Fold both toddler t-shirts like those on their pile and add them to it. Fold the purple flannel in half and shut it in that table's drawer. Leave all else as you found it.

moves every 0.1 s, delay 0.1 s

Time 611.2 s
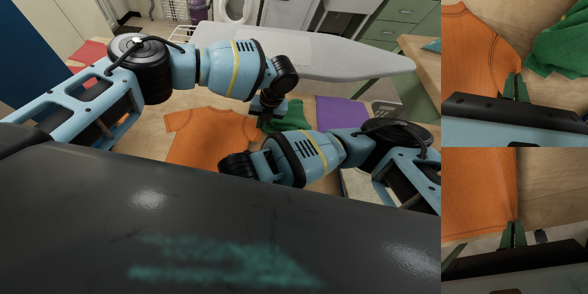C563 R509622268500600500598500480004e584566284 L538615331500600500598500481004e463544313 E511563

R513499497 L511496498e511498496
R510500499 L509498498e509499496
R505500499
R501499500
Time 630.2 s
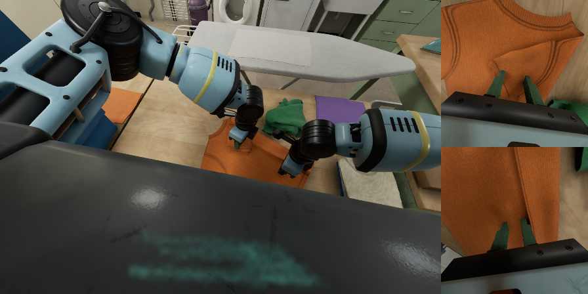C563 R558628292500600500556500583026e623542264 L520627319500600500556500583040e453533316 E511563

R517500496500493500500e510494488 L511500485500493500500
R514501496500494500500 L510500488500494500500e511497497
R510501496500495500500 L508500491500495500500e510497497
R506500498 L506500495
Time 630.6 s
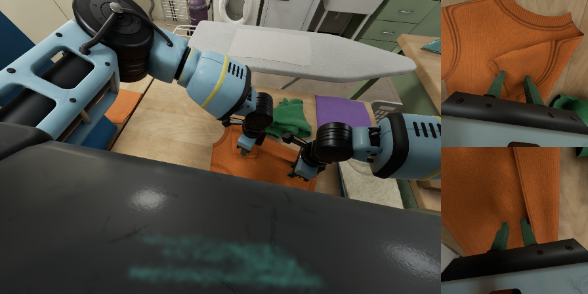C563 R565627290500600501547500588026e627539258 L524627312500600500547500588040e459532314 E511563

hold
hold
hold
R500492499500500500497 L498491499500506499493
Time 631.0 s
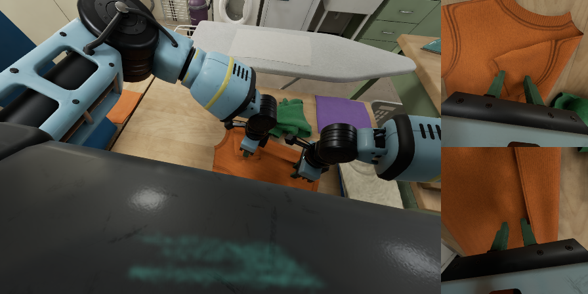C563 R566627289500600500545500589026e628539257 L526627311500600500545500589040e460532314 E511563

R500483499 L497483499500513500500
R500483498 L496483499500516500493
R500489497 L496489497499517500495
R500493495 L496492496500517500500
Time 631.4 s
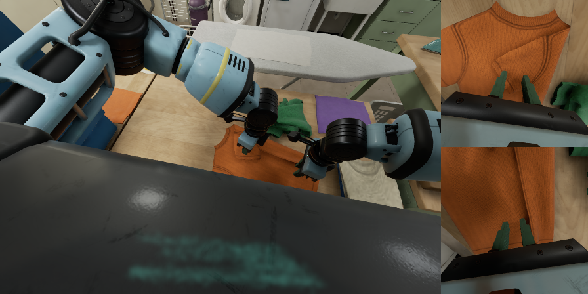C563 R567621289500600501545499589023e629537256 L525621310500600500561500579028e458529314 E511563

R499493494 L496492495500517500500e497492500
R499493493 L496493495500518500500
R500493492 L496494495500519500500
R500494491 L496494495500519500500
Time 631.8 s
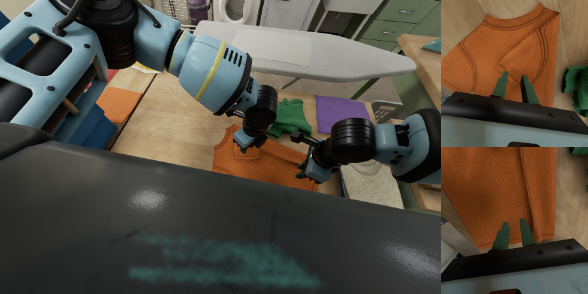C563 R566618286500600501545500589023e630535254 L523617308501600500580499560028e455526314 E511563

R499495491 L495495494500518501500
R499496490 L496495493500518500500
R499497489 L496495493500518500500
R499497488 L496496493500518500500e496495500
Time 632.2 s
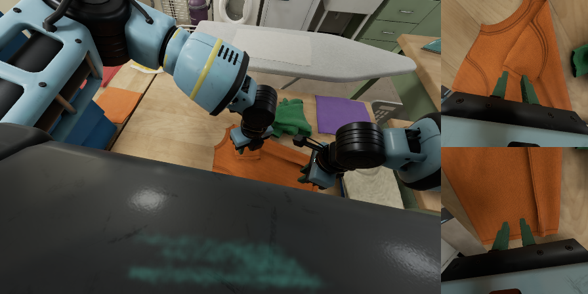C563 R566616282500600501545499589023e632535251 L521615305501600500594499535028e453525315 E511563

R499497489 L496497493500517500500e499494499
R500497489 L496497494500516500500
R500498489 L497498494499515500500
R500498490 L497498494499514500500
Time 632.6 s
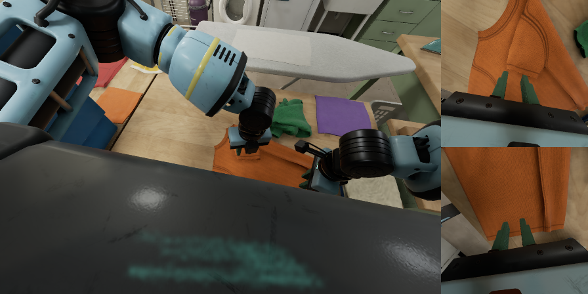C563 R566615278500600501545499589023e633535249 L520614303501600500599499514028e452523315 E511563

R500499492 L497498494500513501500
R500499492 L497499494500511501500
R500499493 L498499495500510500500
R500499496 L499500497
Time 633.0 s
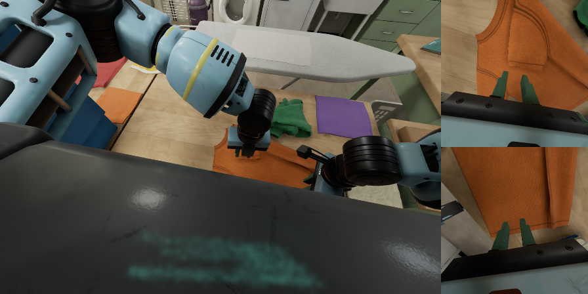C563 R566614273500600501545500589023e634535247 L518613300500600500600500492028e451523315 E511563

hold
L500500500500500500500
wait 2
L499500500
R499501501 L498500501 B499499500
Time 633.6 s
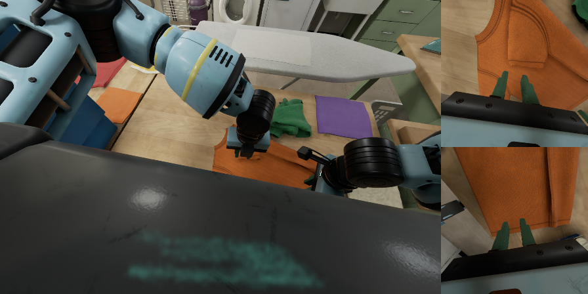C563 R566614273500600501545500589023e634535247 L518613299500600500599500489028e451523315 E511563

R498501502 L498500502 B498497500
R497500502 L498500503 B498496500
R497500503 L497500503 B497496500
R496500505 L496501504 B497496500
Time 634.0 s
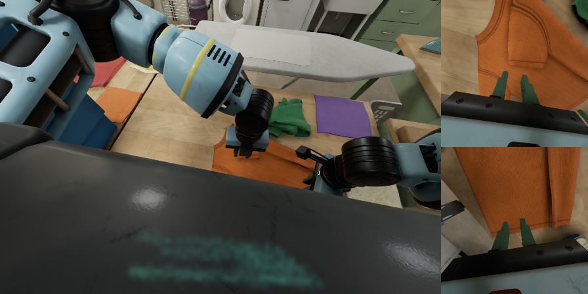C563 R565614273500600501545500589023e634535248 L517613300500600500599500489028e450523315 E512563

R494500505 L494500505 B496495500
R494500505e494497510 L494500506 B496493500
R494500505e493496511 L494500506 B495492500
R494500507 L494500506 B495492500
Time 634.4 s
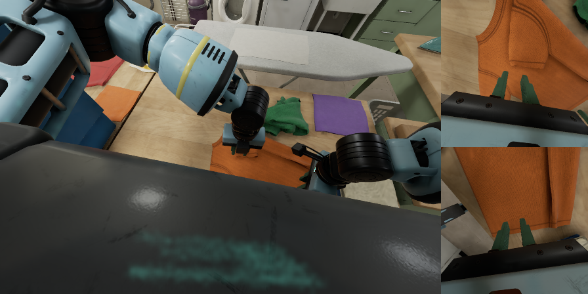C563 R563614275500600500545500589023e632535251 L515613302500600500599500489028e448523316 E512563

R493500508 L492500507 B494491500
R491500508 L491500508 B494490500
R491500508 L491500508e492495500 B493490500
R491500508 L491500509e492496500 B493489500
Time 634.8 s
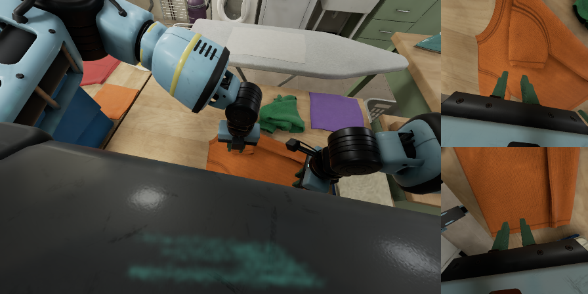C563 R560614279500600501545500589023e629534256 L512613305500600500599500489028e444523316 E512563

R490500509 L490500509 B493489500
R489500510 L489500510 B492488500
R489500511 L489500511 B492487500
R489500511 L489500511 B492487500
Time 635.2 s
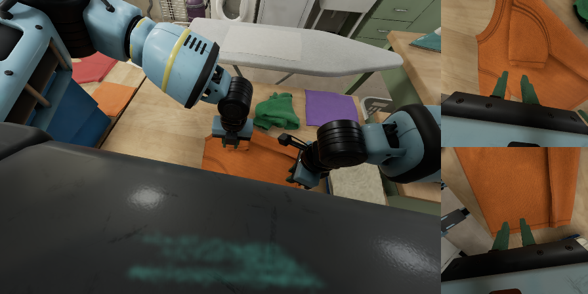C563 R555614282500600500545500589023e625534261 L507613309500600500599500489028e439522316 E511563

R489500510 L489500511 B491487500
R488500511 L488500511 B491487500
R488499511 L488500511 B491486500
R488500512 L488500511 B491486500
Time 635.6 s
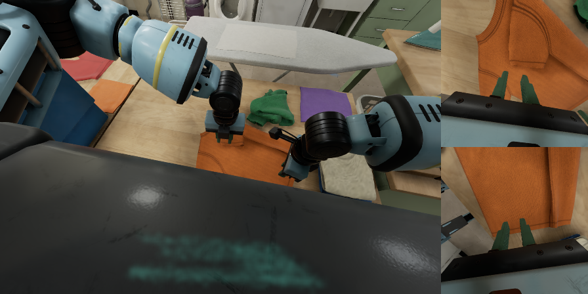C563 R550614287500600500545500589023e620534267 L502613314500600500599500489028e434522316 E511563

R488500512 L488500512 B491486500
R487500512e485498513 L488500512 B490485500
R487500512 L487500512 B490485500
R488500511 L488500511 B491486500
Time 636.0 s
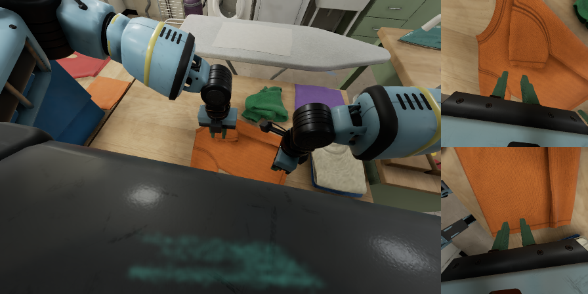C563 R545614292500600500545500589023e615534272 L497613319500600500599500489028e428523316 E511563

R488500511 L488500512e490496498 B491486500
R488500512 L487501513e490496498 B491486500
R488500512 L488500512e491501499 B491486500
R489500510 L489500510e491502499 B491486500
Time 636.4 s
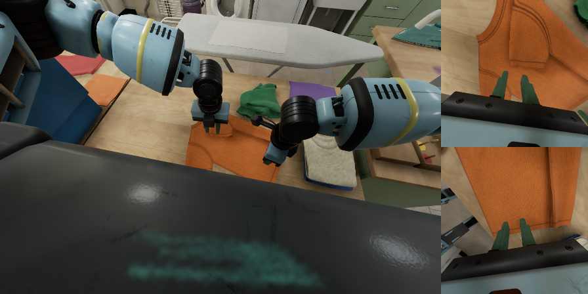C563 R539614298500600501545500589023e609535277 L491613325500600500599500489028e424522315 E511563

R489499511 L489499511 B491487500
R489500511 L489499511 B492487500
R489501510 L488502510 B492488500
R489500511 L489500510 B492488500
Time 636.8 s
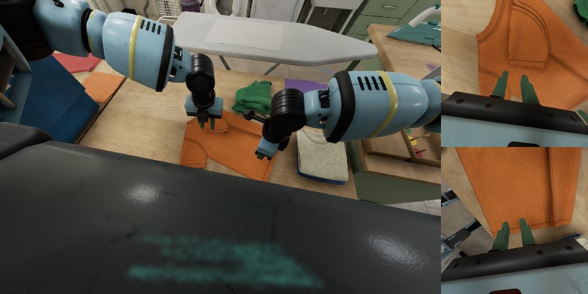C563 R534614302500600500545500589023e604535280 L486613329500600500599500489028e419523315 E511563

R490500509 L490500509 B492488500
R490500508 L490500509 B493489500
R491500509 L491500508 B494490500
R491500509 L492500508 B494490500
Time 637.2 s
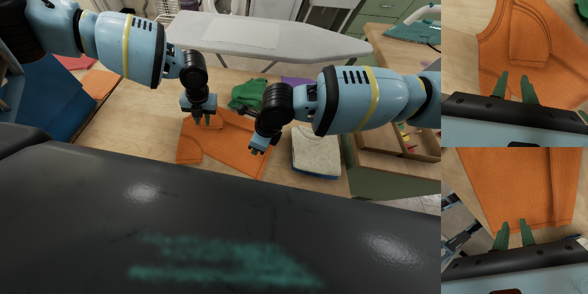C563 R530614306500600500545500589023e599536283 L482613333500600500599500489028e415524314 E511563

R492500508 L492500508 B494491500
R494500506 L493500507 B494492500
R494500505 L494500506 B495493500
R494500505 L494500505 B496493500
